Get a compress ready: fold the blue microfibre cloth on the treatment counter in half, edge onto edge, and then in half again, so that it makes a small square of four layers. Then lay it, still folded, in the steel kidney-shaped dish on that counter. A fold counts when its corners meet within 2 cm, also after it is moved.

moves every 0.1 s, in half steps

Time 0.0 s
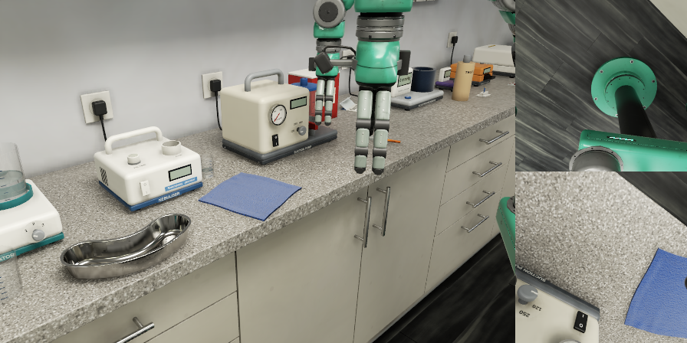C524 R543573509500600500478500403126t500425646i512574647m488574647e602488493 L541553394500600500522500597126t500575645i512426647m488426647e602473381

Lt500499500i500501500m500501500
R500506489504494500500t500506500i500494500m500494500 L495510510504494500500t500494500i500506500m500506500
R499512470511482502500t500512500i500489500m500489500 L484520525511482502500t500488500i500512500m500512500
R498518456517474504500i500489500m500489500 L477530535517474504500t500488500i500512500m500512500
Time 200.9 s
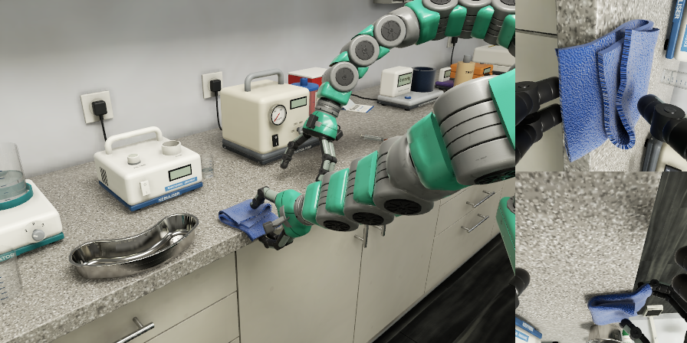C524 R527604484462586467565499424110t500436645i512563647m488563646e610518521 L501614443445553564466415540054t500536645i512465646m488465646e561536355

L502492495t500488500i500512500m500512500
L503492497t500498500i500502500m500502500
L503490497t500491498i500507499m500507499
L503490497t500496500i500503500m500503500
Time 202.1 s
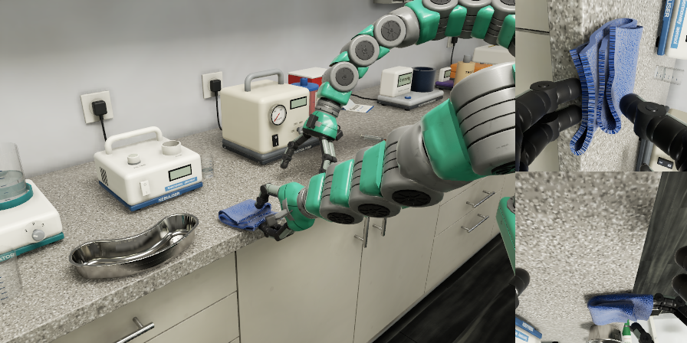C524 R527604484462586467565499424110t500436645i512563647m488563646e610518521 L503610442445553565466415541028t500523646i512478647m488478647e564532353

hold
L501502497503500501500t500495500i500505500m500506500
L503504497503498503500
L503506497t500495500i500505500m500506500
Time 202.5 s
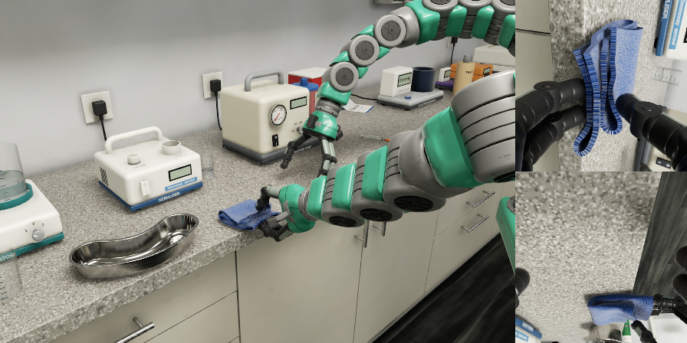C524 R527604484462586467565499424110t500436645i512563647m488563646e610518521 L503610441444551565467414539020t500519646i512482647m488483647e564534352

L503506497t500495500i500505500m500506500e500500500
L503506497t500495500i500505500m500506500
L504504499t500495500i500505500m500506500
L504504499t500495500i500505500m500506500
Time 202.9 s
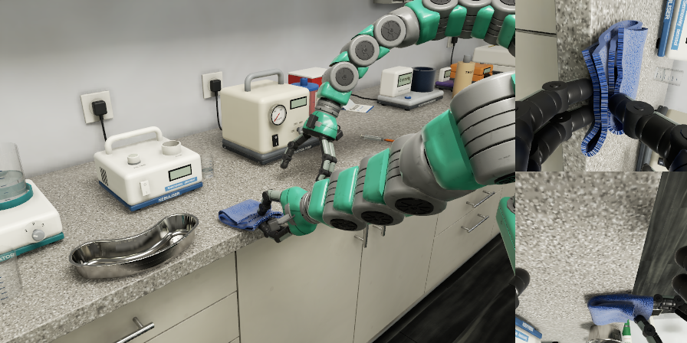C524 R527604484462586467565499424110t500436645i512563647m488563646e610518521 L503611441444551565467414539009t500514646i512487647m488489647e563534352

L504504499t500495500i500505500m500506500
Lt500495500i500505500m500506500
L502500499t500495500i500506500m500507499
Lt500494500i500506500m500507499
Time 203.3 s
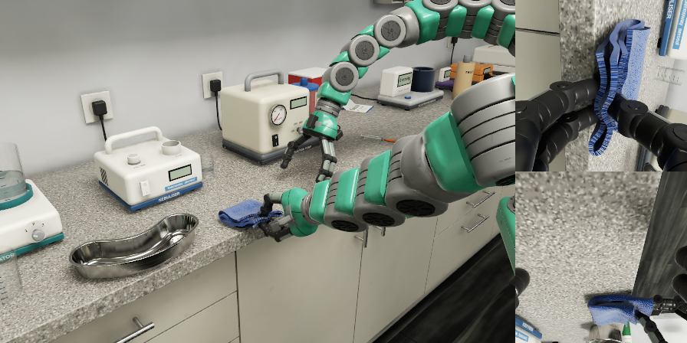C524 R527604484462586467565499424110t500436645i512563647m488563646e610518521 L504611440444551565467414539002t500511647i512491648m488493648e564535351

Lt500495499i500507499m500508498
Lt500498499i500508499
Lt500492497i500506498
Lt500482492i500512494m500514494
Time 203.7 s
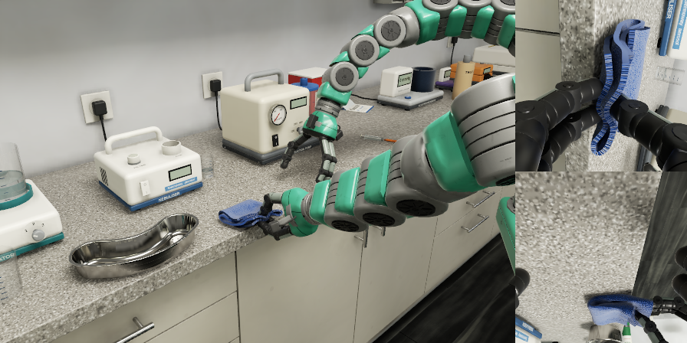C524 R527604484462586467565499424110t500436645i512563647m488563646e610518521 L504611440444551565467414539000t500511647i512494648m488494648e564535351

Lt500474486i500518490m500519490
Lt500472484i500520489m500522488
hold
hold
L497490503493502494500
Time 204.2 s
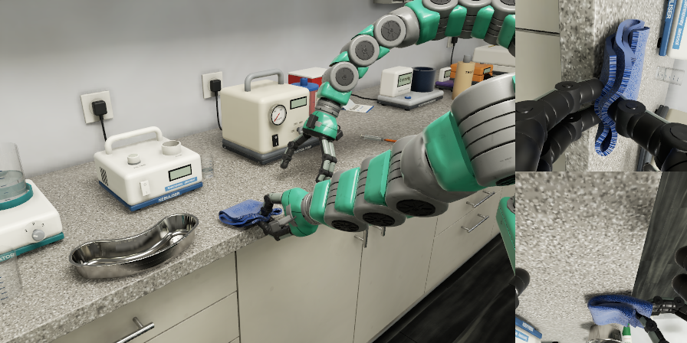C524 R527604484462586467565499424110t500436645i512563647m488563646e610518521 L504611440444551565467414539000t500509647i512494647m488495648e564535351

L492474507483502485500
L486460514478500481500
L483456517475500480500
L485458521475500480500
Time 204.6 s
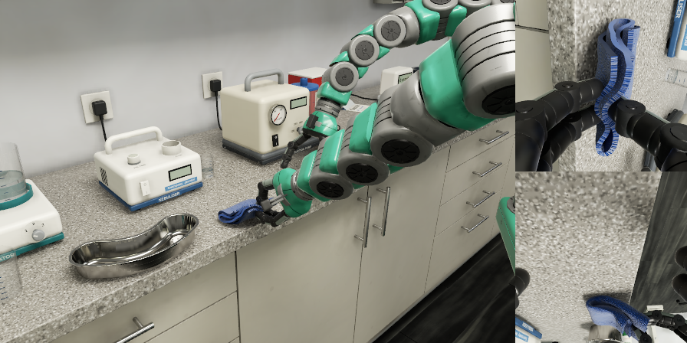C524 R527604484462586467565500424110t500436645i512563647m488563646e610518521 L502605442452566558457425551000t500509646i512494647m488495648e565517366

L481456522475500480500
L479460523474498478500
L480464525474500476500
L479470528474500478500
